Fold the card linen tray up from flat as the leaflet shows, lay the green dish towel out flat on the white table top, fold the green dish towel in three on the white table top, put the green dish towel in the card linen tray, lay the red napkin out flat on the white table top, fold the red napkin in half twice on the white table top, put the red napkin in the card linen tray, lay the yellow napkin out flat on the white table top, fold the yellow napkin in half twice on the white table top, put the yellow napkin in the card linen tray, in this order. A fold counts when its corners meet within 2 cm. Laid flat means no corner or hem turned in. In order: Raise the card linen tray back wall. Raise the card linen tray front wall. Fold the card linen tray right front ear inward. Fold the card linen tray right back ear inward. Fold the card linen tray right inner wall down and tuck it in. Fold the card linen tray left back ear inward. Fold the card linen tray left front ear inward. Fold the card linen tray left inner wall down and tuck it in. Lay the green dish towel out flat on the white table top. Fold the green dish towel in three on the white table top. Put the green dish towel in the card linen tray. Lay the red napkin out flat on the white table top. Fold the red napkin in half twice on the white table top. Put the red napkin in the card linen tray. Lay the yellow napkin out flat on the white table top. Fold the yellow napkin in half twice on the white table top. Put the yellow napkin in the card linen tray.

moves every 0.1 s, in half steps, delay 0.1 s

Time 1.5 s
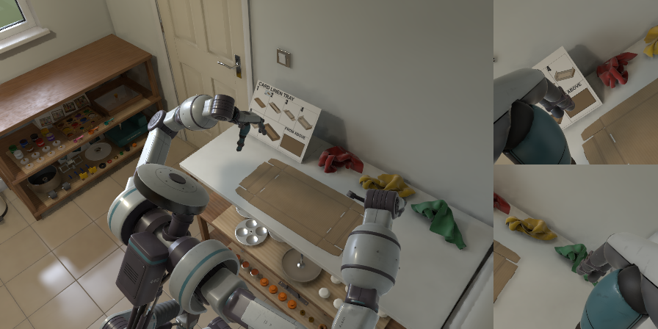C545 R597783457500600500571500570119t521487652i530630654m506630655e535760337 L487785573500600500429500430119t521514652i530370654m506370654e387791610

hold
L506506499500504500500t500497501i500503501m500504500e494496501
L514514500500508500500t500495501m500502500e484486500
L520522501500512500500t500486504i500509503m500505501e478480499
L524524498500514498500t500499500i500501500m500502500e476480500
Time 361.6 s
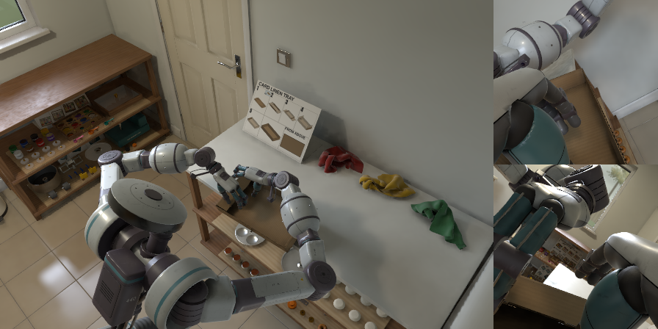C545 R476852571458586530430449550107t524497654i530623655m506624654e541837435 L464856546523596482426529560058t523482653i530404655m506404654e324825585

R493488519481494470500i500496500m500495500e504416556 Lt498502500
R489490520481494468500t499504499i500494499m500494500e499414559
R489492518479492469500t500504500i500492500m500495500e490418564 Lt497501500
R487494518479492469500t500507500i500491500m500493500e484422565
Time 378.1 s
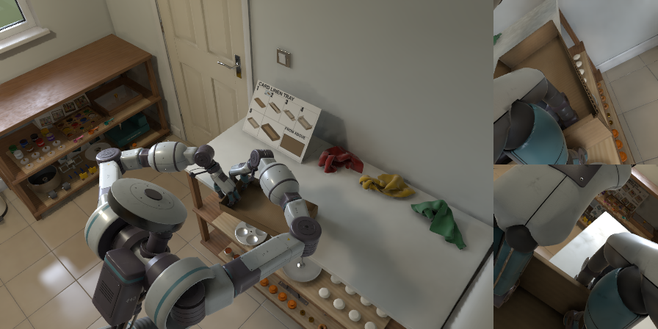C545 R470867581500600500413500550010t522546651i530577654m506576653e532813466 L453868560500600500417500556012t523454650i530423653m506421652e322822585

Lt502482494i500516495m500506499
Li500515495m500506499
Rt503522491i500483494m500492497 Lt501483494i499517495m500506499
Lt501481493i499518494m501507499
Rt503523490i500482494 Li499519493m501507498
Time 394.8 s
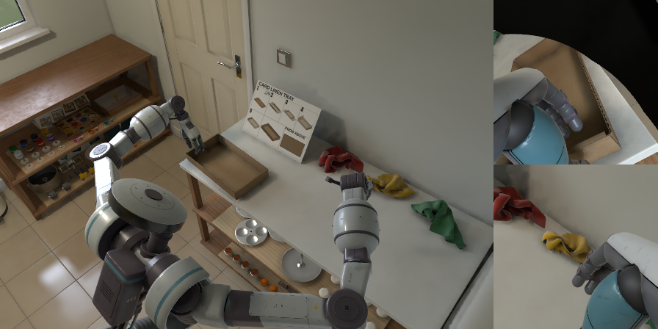C545 R590821510500600500565500576074t521511653i530605655m505605655e552782378 L408857644500600501427499568041t521473653i530411655m506411654e318814585

L501450496t500502500i500498500m500498500e503482504
L508456497500496500500e503482504
L513460494500492500500t500502500i500498500m500498500
L523464488500490500500
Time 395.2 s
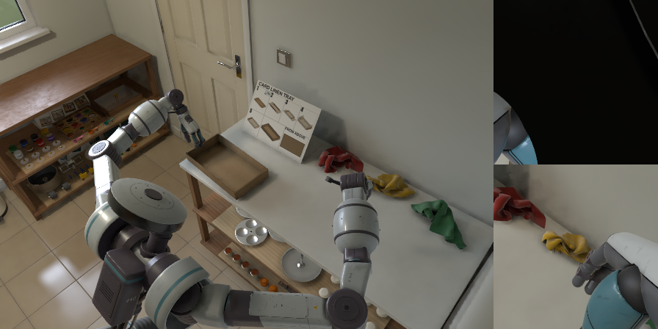C545 R590821510500600500565500576074t521511653i530605655m505605655e552782378 L409847644499600501426499567045t521475653i530409655m506409655e318811586

L530464485500490500500t500502500i500498500m500498500
L541464480500488500500t500502500
L553462476500486498500t500502501i500498500
L566464470498486498500t500502501m500499500
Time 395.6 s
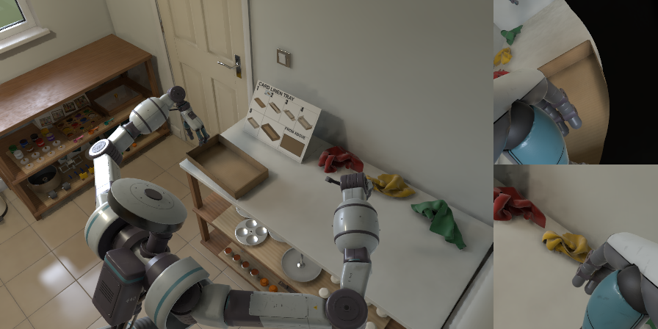C545 R590821510500600500565500576074t521511653i530605655m505605655e552782378 L416839640499600501421499561049t521477653i530407655m506407655e319810586

L574466467500486500500t501502500i500498500m500498500e526494510
L583468461500486500500t501502500m500498500e530494512
L591470460500484498500e536496513
L597472457500484498500t500502500i499498500m500498500
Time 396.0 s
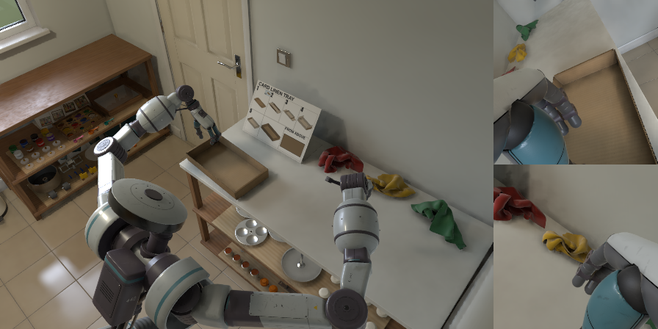C545 R590821510500600500565500576074t521511653i530605655m505605655e552783378 L432832633499600500415499552054t522479653i530405655m506405655e325809588

R500498500 L598474455500484498500
L600476452500484498500t500503500i500497500m500497500
L592480456500486498500
L558488471502492500500
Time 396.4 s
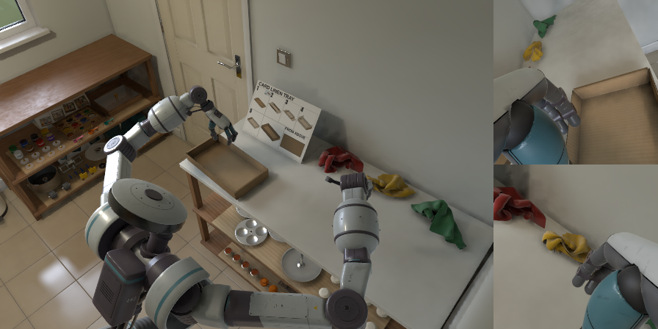C545 R590821510500600500565500576074t521511653i530605655m505605655e552783378 L452827623499600500409499542058t521481653i530403655m506402655e335809591

L521496491502496498500e506494501
hold
L494500501500500498500
L505500495500498500500t500501500i500499500m500499500
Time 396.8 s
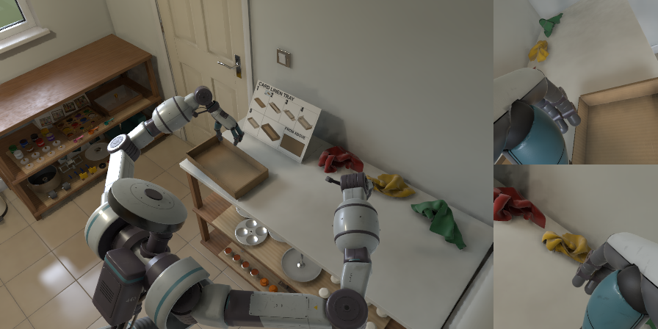C545 R590820510500600500565500576074t521511653i530605655m505605655e552782378 L457826621500600500408500539060t521482653i530402655m506402655e339808592

L542494482500492500500
L573490465500488500500t500501500
L588488454500486500500t500501500i500499500m500499500
L588490450500484500500t500502500i500498500m500499500e554494508
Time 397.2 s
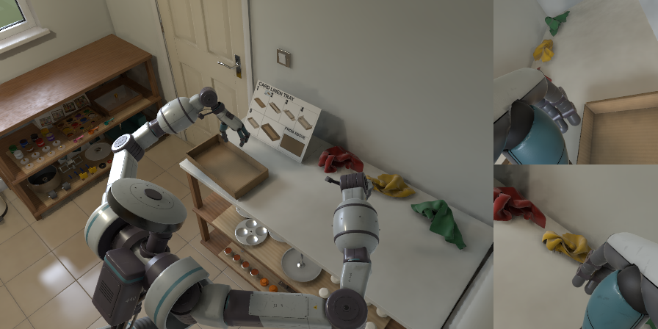C545 R590821510500600500565500576074t521511653i530605655m505605655e552782378 L467825616499600500406499534062t521483653i530401655m506401655e344809593

L588490450500484500500m500499500e555492506
L586490451502486498500m500499500e559494505
L586490453502486498500t500501500i500499500m500499500e561494503
L584494453500486498500t500502500i500499500m500498500e561496501
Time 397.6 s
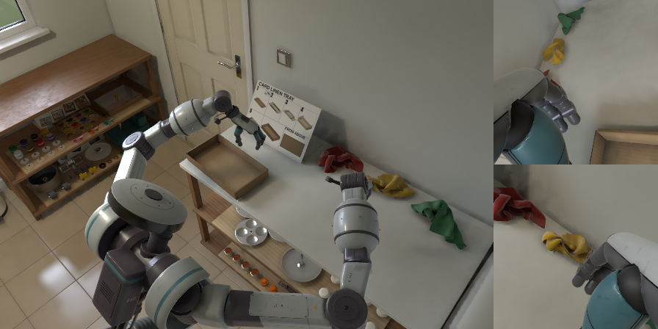C545 R590820510500600500565500576074t521511653i530605655m505605655e552782378 L485823606499600500403499523065t521484653i530400655m506400655e356807594

L582494455500486498500
L580496455502486500500i500498500
L576496456502486500500
L576496454500486498500t500501500m500499500
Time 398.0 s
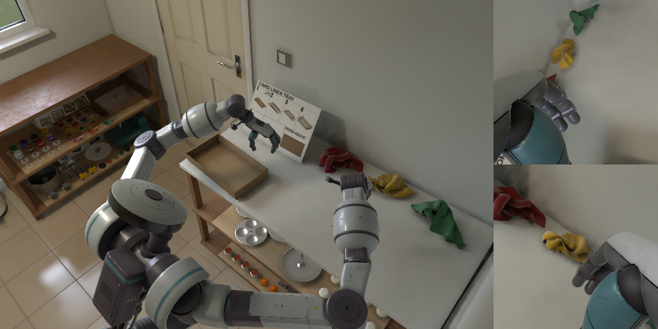C545 R590821510500600500565500576074t521511653i530605655m505605655e552783378 L502821597499600500401499513068t521486653i530398655m506398655e370806594

L570498455500488498500e556490494
L568496457502488498500t500501500i500499500m500499500
L567494460502488498500m500499500
L566498458500488500500t500501500m500499500
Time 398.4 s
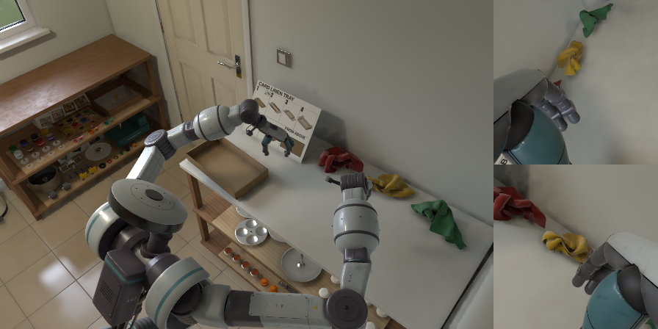C545 R590821510500600500565500576074t521511653i530605655m505605655e552783378 L516821588499600500400499504069t521487653i530397655m506397655e383804592

L565498460500490500500
L561498460502490500500t500501500i500499500m500499500
L557498463502490498500e550486484
L555498465502490498500t500501500m500499500
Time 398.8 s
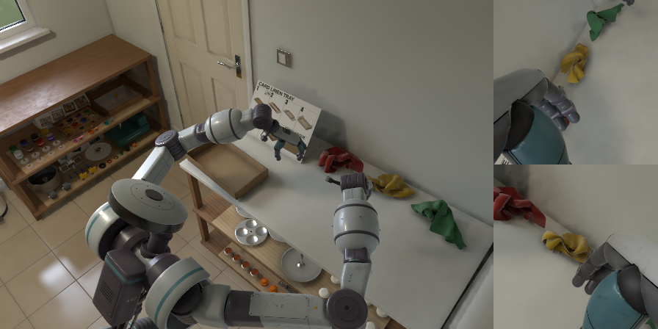C545 R590821510500600500565500576074t521511653i530605655m505605655e552783378 L529820579499600500400499496071t521488653i530396655m506396655e396803589

L553498466502490498500
L553504464500492500500t500501500i500499500m500499500
L551500466500492500500
L549498466500492500500t500501500m500499500
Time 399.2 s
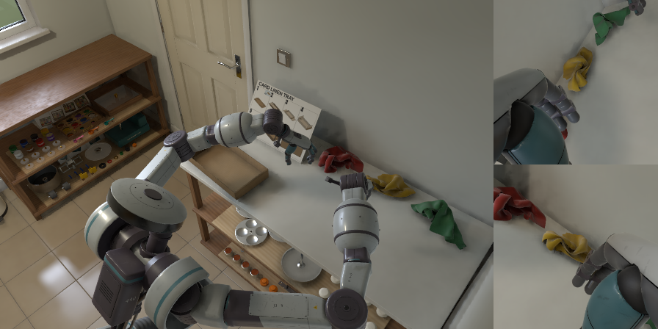C545 R590821510500600500565500576074t521511653i530605655m505605655e552782378 L540820572499600500401499490072t521488653i530396655m506395655e406801585

L547498466502492498500e544488481
L544500469502492498500e540488482
L528500482
hold
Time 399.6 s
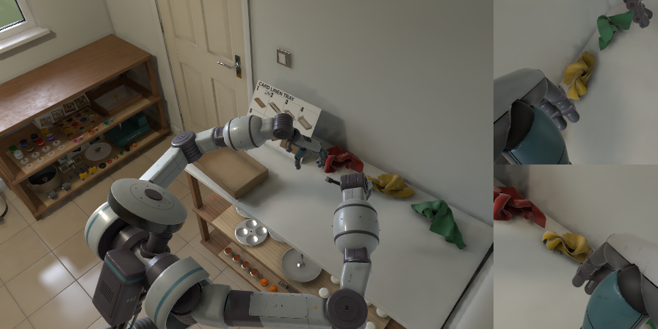C545 R590821510500600500565500576074t521511653i530605655m505605655e552782378 L550820566499600500401499484073t521489653i530395655m506395654e416799581

hold
hold
hold
hold
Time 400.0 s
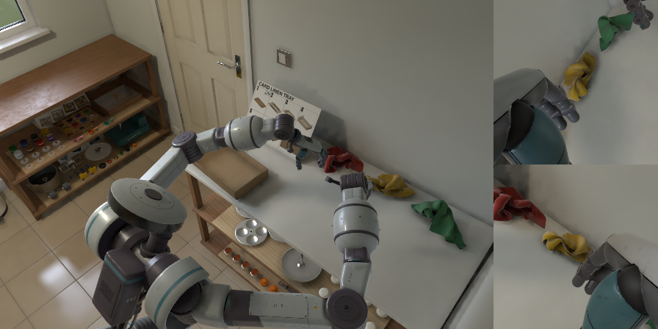C545 R590820510500600500565500576074t521511653i530605655m505605655e552782378 L550820566500600500401500484073t521489653i530395655m506395654e417799580

hold
L502500500
hold
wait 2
B504498500
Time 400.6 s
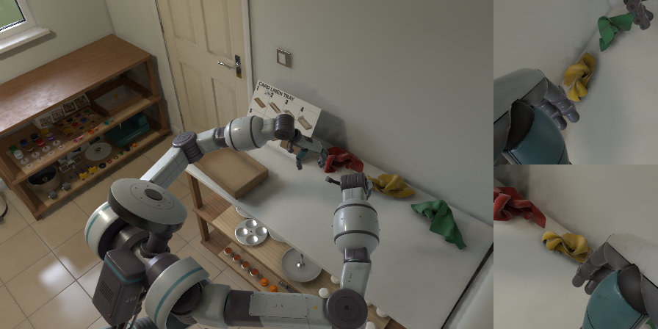C545 R590821510500600500565500576074t521511653i530605655m505605655e552782378 L551820565500600500401500484073t521489653i530395655m506395654e417799580

B516492500
B530484500
B543478500
B549475499
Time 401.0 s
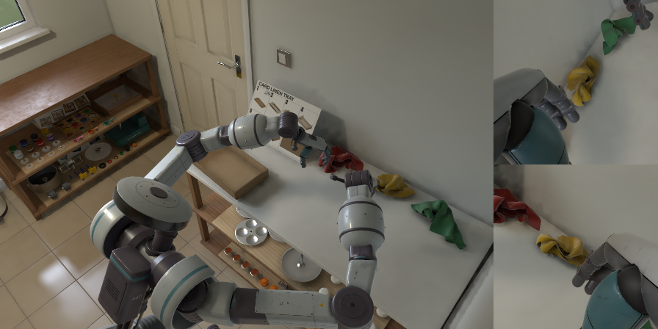C545 R597819512501600500565499576074t521511653i530605655m505605655e558782379 L558819568501600500401501484074t521489653i530395655m506395654e423799582

B549475499
L498498500 B542478500
B530484500
B515492500
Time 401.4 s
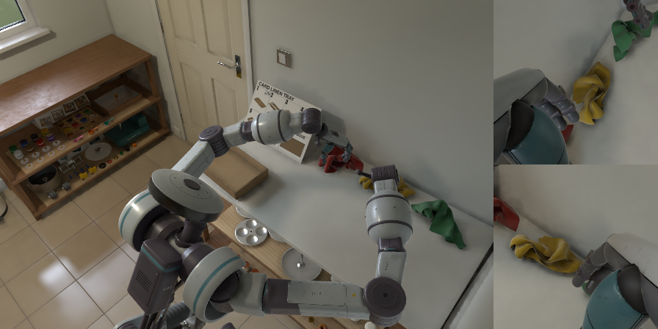C545 R620821519499600500565501576074t521511653i530605655m505605655e579782386 L581821574499600500401499484074t521489653i530395655m506395654e444799588

hold
hold
hold
hold
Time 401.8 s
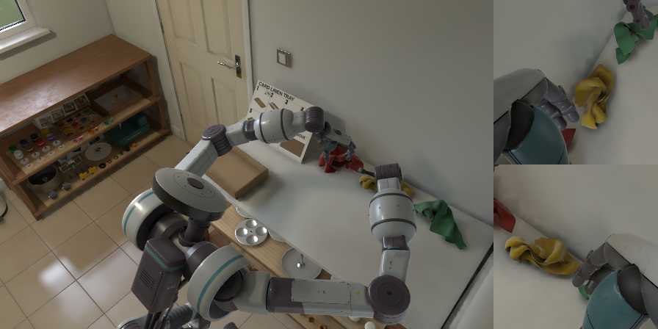C545 R621820519500600500565500576074t521511653i530605655m505605655e583782387 L581819575500600500401500484074t521489653i530395655m506395654e448799590

hold
hold
hold
hold
